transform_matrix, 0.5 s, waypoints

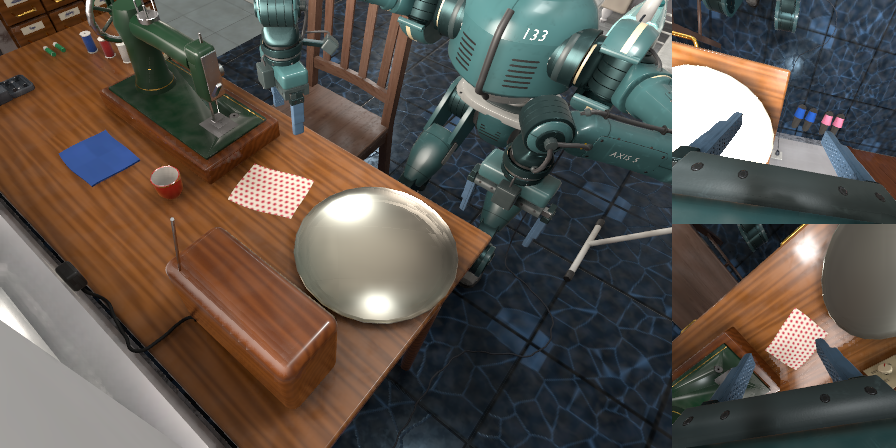R 525 -226 933, 0 0 -100, 38 92 0, 85. L 454 202 887, 0 0 -100, 0 100 0, 110. Camera 984 277 1467, -47 -38 -80, -65 76 1
right matrix: -0.924 0.382 -0.003 0.525 0.382 0.924 0.000 -0.226 0.003 -0.001 -1.000 0.933; gripper: 0.085
left matrix: -1.000 0.001 0.003 0.454 0.001 1.000 -0.003 0.202 -0.003 -0.003 -1.000 0.887; gripper: 0.110

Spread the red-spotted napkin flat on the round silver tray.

right matrix: -0.694 0.720 -0.002 0.550 0.720 0.694 -0.001 -0.202 0.001 -0.002 -1.000 0.897; gripper: 0.063
left matrix: -1.000 0.000 0.000 0.432 0.000 1.000 0.000 0.313 0.000 0.000 -1.000 0.909
